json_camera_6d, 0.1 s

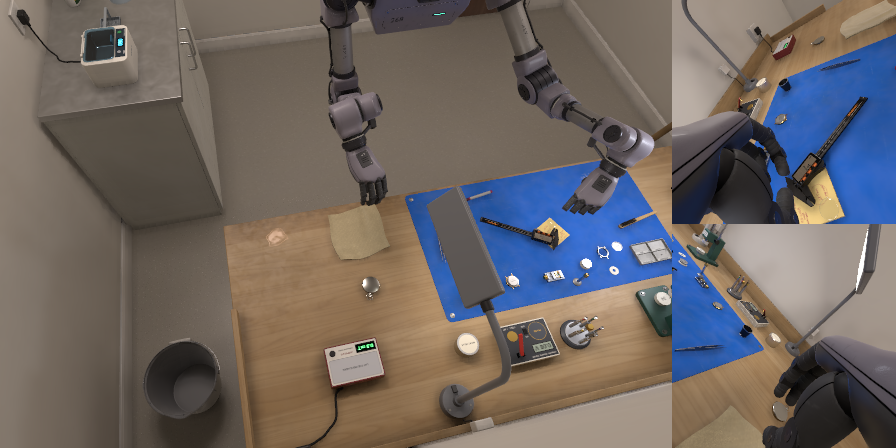R 98 -83 1196, 4 68 73, 55 60 -59, 30, tips 15 24 124, 22 69 125, 5 69 125, -13 70 122, -33 71 109. L 672 -51 1258, -4 49 87, 66 -64 39, 4, tips 15 -33 108, 22 -60 109, 5 -44 74, -11 -40 66, -27 -38 59. Base. Camera 1178, 2 -48 -88
{"right": {"position": [0.098, -0.083, 1.196], "rotation": [0.837, -0.419, 0.351, 0.546, 0.597, -0.589], "gripper": 0.030, "thumb": [0.015, 0.024, 0.124], "index": [0.022, 0.069, 0.125], "middle": [0.005, 0.069, 0.125], "ring": [-0.013, 0.070, 0.122], "little": [-0.033, 0.071, 0.109]}, "left": {"position": [0.672, -0.051, 1.258], "rotation": [-0.752, -0.589, 0.298, 0.659, -0.645, 0.388], "gripper": 0.004, "thumb": [0.015, -0.033, 0.108], "index": [0.022, -0.060, 0.109], "middle": [0.005, -0.044, 0.074], "ring": [-0.011, -0.040, 0.066], "little": [-0.027, -0.038, 0.059]}, "base": [0.000, 0.000, 0.000]}

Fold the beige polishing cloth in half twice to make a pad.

{"right": {"position": [0.097, -0.073, 1.197], "rotation": [0.854, -0.404, 0.328, 0.519, 0.620, -0.588], "gripper": 0.030, "thumb": [0.015, 0.024, 0.124], "index": [0.023, 0.069, 0.126], "middle": [0.005, 0.069, 0.125], "ring": [-0.013, 0.070, 0.122], "little": [-0.033, 0.071, 0.109]}, "left": {"position": [0.672, -0.051, 1.258], "rotation": [-0.752, -0.589, 0.298, 0.659, -0.645, 0.388], "gripper": 0.004, "thumb": [0.015, -0.033, 0.108], "index": [0.022, -0.060, 0.109], "middle": [0.005, -0.043, 0.073], "ring": [-0.011, -0.040, 0.066], "little": [-0.027, -0.038, 0.058]}, "base": [0.000, 0.000, 0.000]}
